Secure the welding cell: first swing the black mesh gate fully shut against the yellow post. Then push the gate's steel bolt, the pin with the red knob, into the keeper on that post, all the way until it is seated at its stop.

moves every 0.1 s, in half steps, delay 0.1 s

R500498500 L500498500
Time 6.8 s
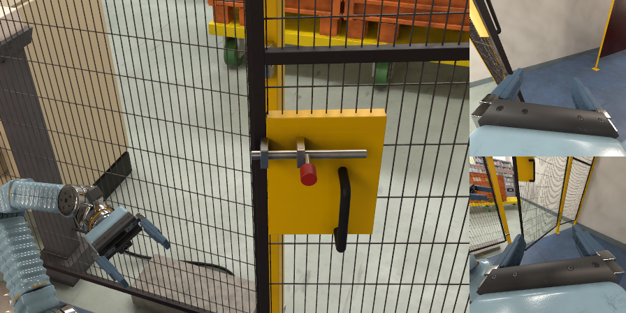C535 R406692311587507549549473417094e298693339 L450692438568507427428529436094e346719516

R500494500 L500494500
R500482500e500484500 L500482500e500484500
R500466500e500468500 L500468500e500468500
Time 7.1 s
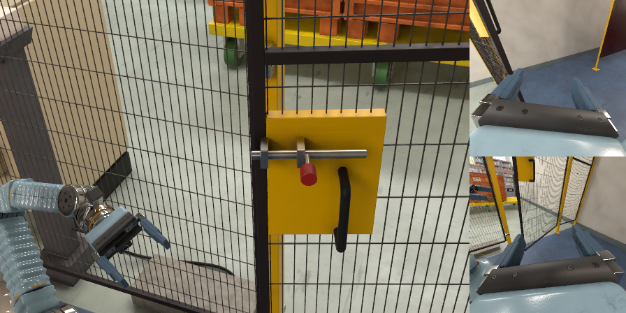C535 R406692311587507549549473417094e298693339 L450692438568507427428529436094e346719516

R500452500e500456500 L500454500e500456500
R500444500e502454500 L500444500e500450498
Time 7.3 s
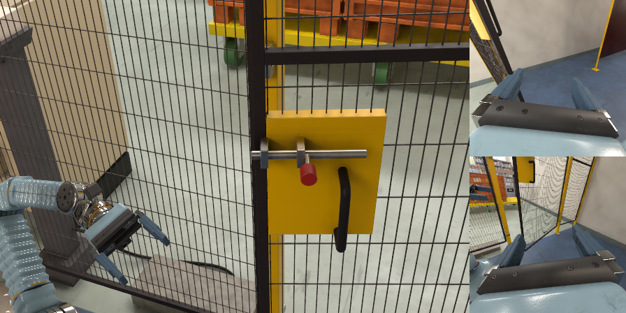C535 R406689311587507549549473417094e298690339 L450689438568507427428529436094e346716516

R500442500e502452500 L500440502e502448496
R500446500e500452500 L500446500e500450498
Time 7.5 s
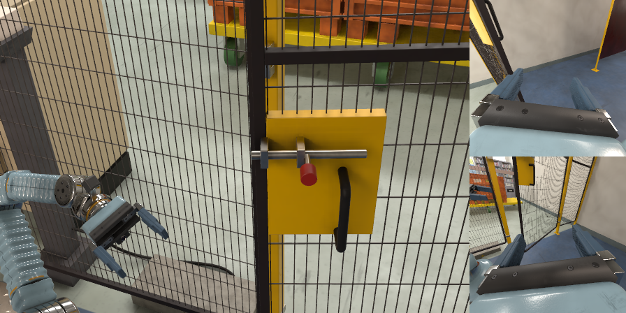C535 R406684311587507549549473417094e299686339 L450684438568507427428529436094e346711516

R500450502e500454500 L500450500e500452500
R500452502e500454500 L500452500e500454500
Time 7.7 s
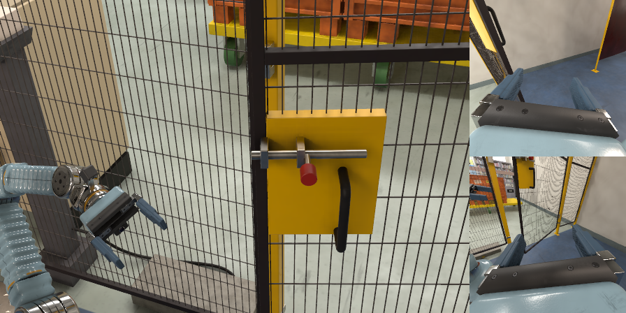C535 R406679311587507549549473417094e299681339 L450679438568507427428529436094e346706516

R500454500e500454500 L500454500e500456502
R500454500e500454500 L500454500e500456502
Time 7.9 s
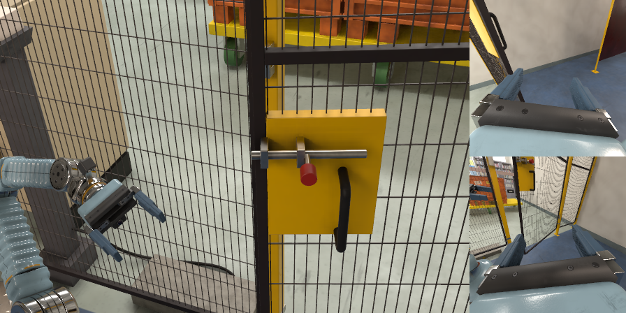C535 R406674311587507549549473417094e299677339 L450674438568507427428529436094e346701516

R500452500e500454500 L500452500e500454500
R500452500e500454500 L500452500e500454500
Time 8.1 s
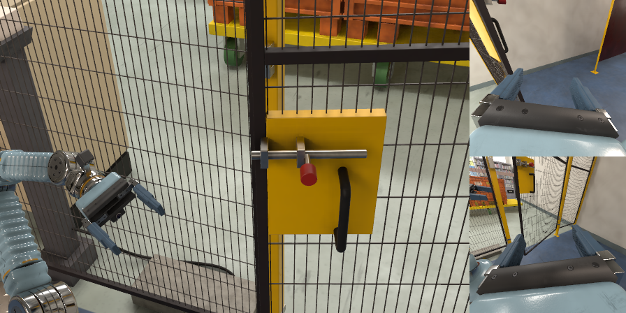C535 R406670311587507549549473417094e299672339 L450670438568507427428529436094e346697516

R500460500e498456500 L500460500e500458502
R500474500e498464500 L500474500e500470504
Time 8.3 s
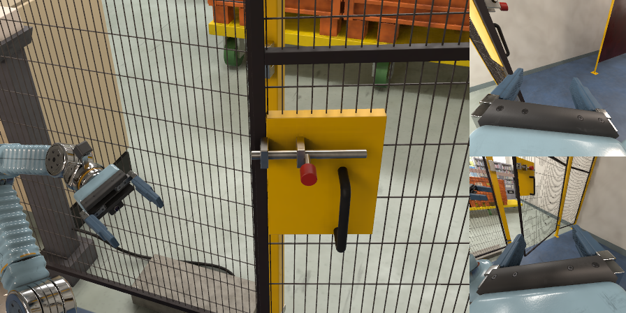C535 R406665311587507549549473417094e299668339 L450665438568507427428529436094e346692516

hold
hold
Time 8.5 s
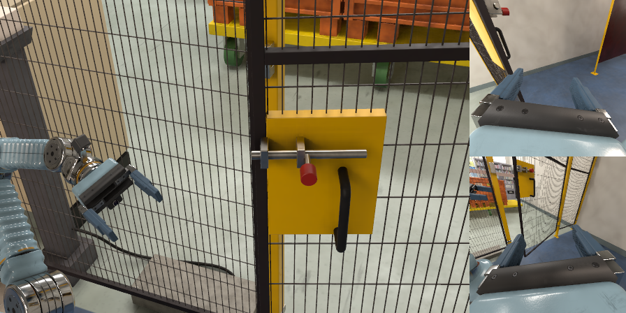C535 R406662311587507549549473417094e298664339 L450662438568507427428529436094e346689516

hold
hold
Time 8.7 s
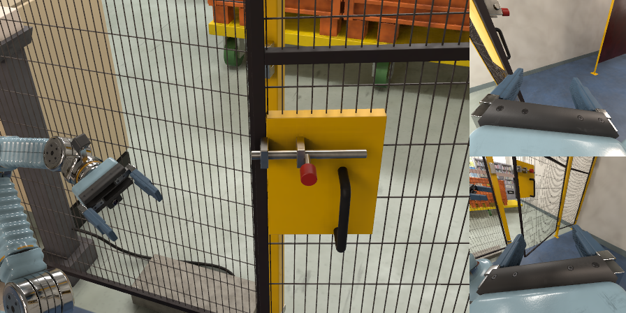C535 R406662311587507549549473417094e298663339 L450663438568507427428529436094e346689516

hold
L520500495498496500460
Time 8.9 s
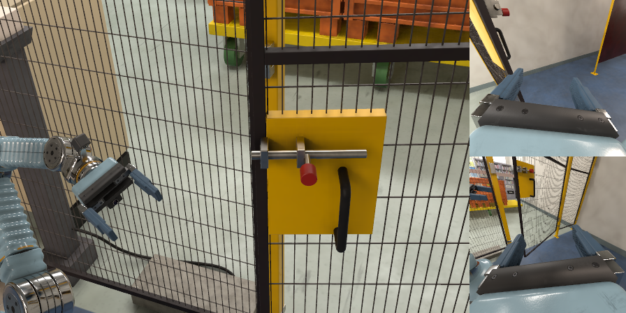C535 R406662311587507549549473417094e298663339 L450662438568507427428529436094e346689516

L544502489496492500460
L569506478494486502460
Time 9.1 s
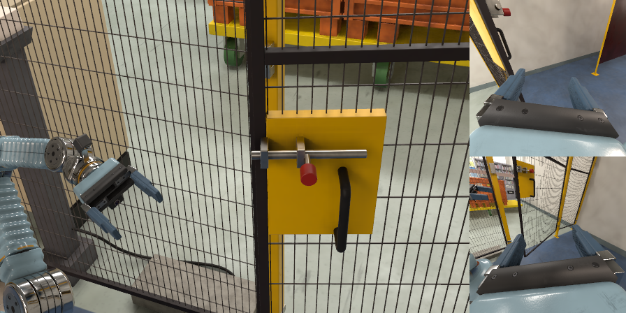C535 R405662311587507549549473417094e298663339 L452663437569506428429528435080e346688516

L585506472494480500460
L597510465494474500460
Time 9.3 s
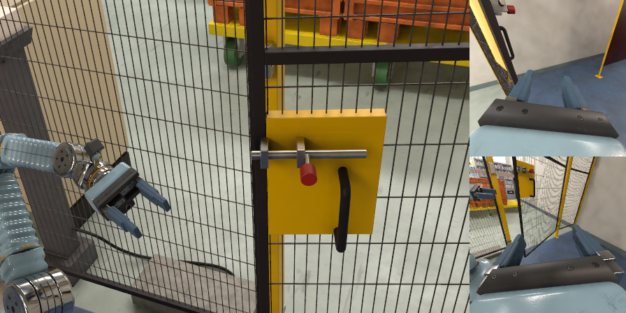C535 R406662311587507549549473417094e298663339 L459663435572506431432526431051e350683515

L599512461492472500460
R500498500 L597516459492470502471
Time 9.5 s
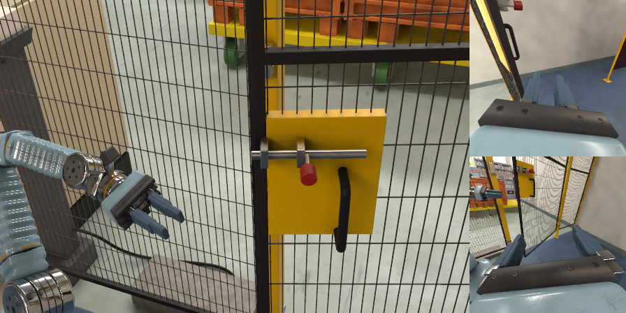C535 R406662311587507548549473417094e298663339 L469664431578504438439525425022e355676511

L595516459492468500500
L593516461492466500500
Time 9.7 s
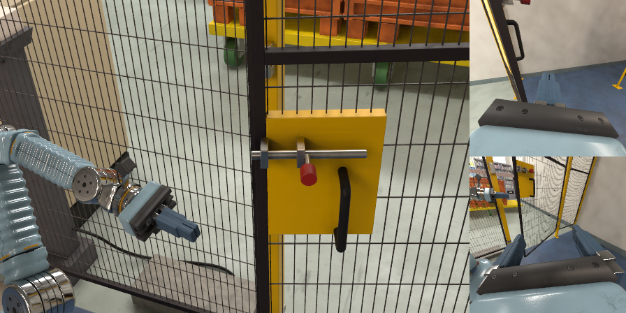C535 R406662311587507548548473417094e298663339 L479666427584504445446522419000e361667504

L591516465492464500500
L587514473492462500500
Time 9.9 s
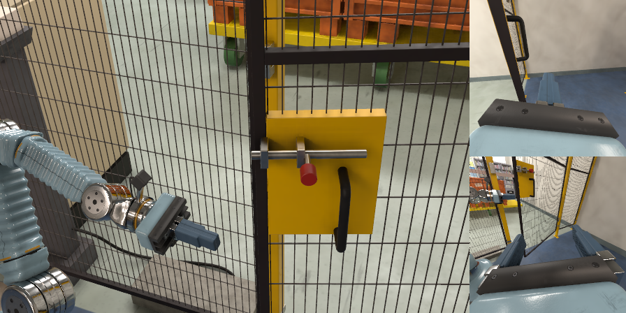C535 R406662311587507548548473417094e298663339 L488668423589503455456520413000e367659495

L581514480492462500500
L572510488494462504500e578472438
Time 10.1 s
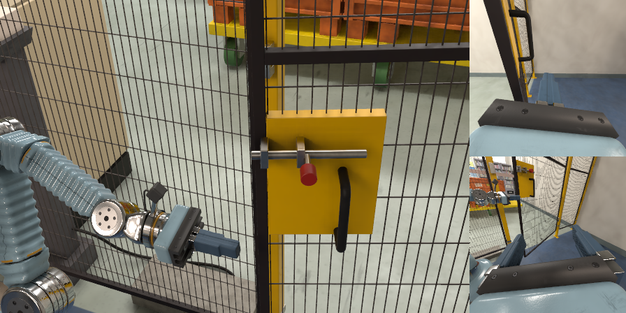C535 R406662311587507548548473417094e298663339 L496669421594502467467518407000e374653486

L562506492496460506500
L552502499500460510500
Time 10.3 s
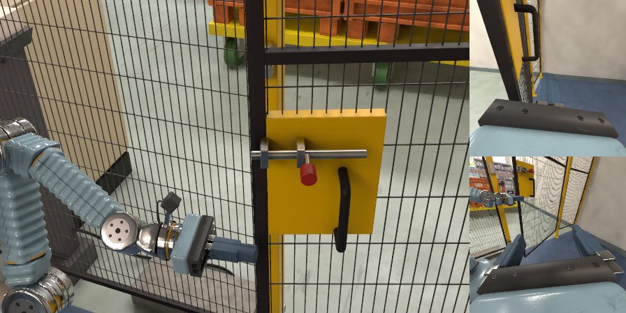C535 R406662311587507548548473417094e298663339 L503671419598503479479516404000e382651480

L544500501502460512500
L536498503504462516500
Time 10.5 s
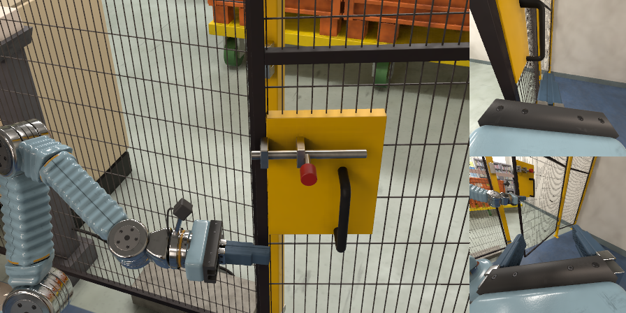C535 R406662311587507548549473417094e298663339 L508671419599506492491516402000e390650477

L528496503505464520500
L520494503507466524500
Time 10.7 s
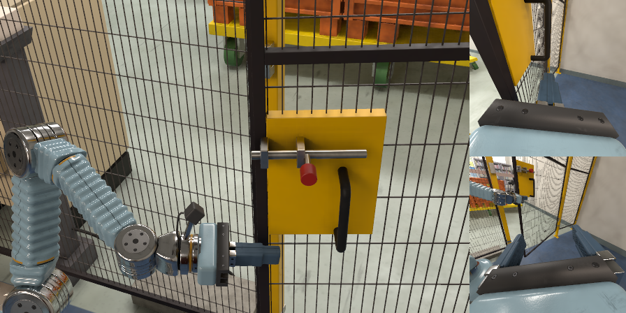C535 R406662311587507549549473417094e298663339 L512671419599512505503517402000e398650475

L516492506507466526500
L512490508507468528500
